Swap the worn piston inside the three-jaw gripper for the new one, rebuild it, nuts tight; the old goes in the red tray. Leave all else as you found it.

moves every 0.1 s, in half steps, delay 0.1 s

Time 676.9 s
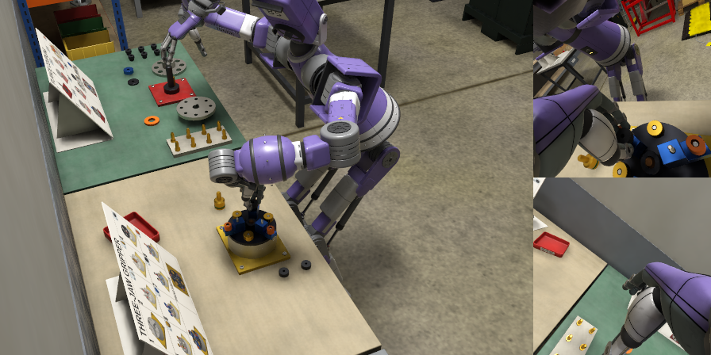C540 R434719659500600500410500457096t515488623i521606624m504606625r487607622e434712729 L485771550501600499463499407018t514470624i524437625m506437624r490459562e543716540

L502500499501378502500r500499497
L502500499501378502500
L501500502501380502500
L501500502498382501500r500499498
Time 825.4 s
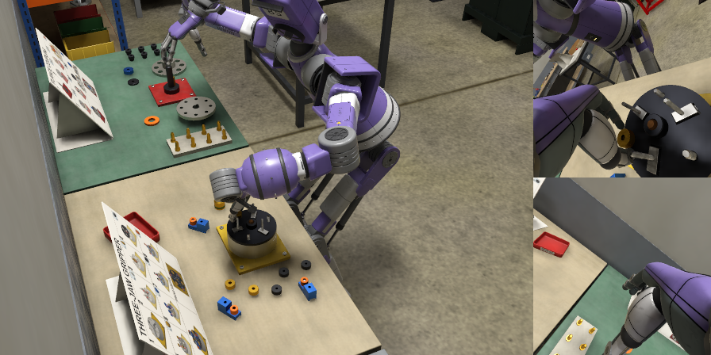C540 R434719659500600500410500457096t515488623i521606624m504606625r487607622e434711729 L474779548478597511458500409020t515477624i515429625m506456574r490460566e540720540

L502500499500494500500
L500500500500492500500t500496500i500506500
L498500501500486500500t500497500i500504500
Re500500500 L498500501500476500500t500497500i500505500e522494498
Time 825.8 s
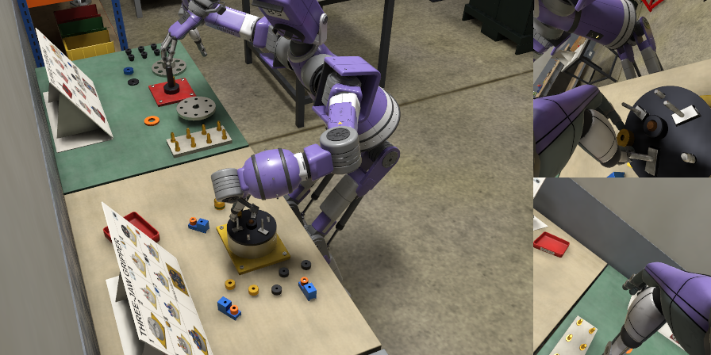C540 R434719659500600500410500457096t515488623i521606624m504606625r487607622e434711729 L474779548477597510461500408015t515474624i515432625m506456574r490460566e541720540

L501500502500444500500t500499500i500501500
L501500504500410500500t501494499i501508498r500500499
L501500504500390500500t502486496i502516495m500500497r500500497
L501498504500386500500t502480493i503522492
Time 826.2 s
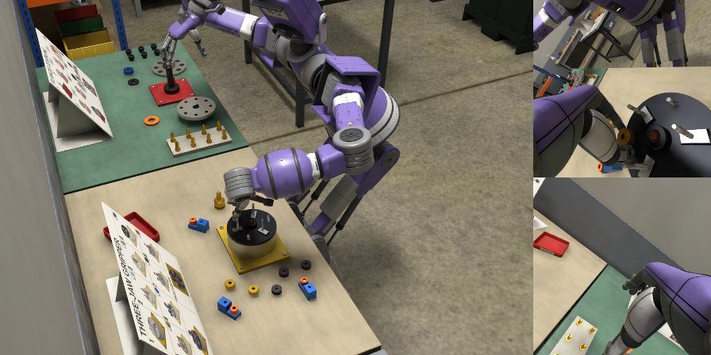C540 R434719659500600500410500457096t515488623i521606624m504606625r487607622e434711729 L474779548476597500498500400013t515473624i515434626m506456574r490460566e552721539

L500498503500390500500t503480494i503520493m500500497r500500497
L498498504500398503500i504521493m500500497r500500497
L498498504500406503500m500500497
L498498504500412503500t503480494m500500497r500500497
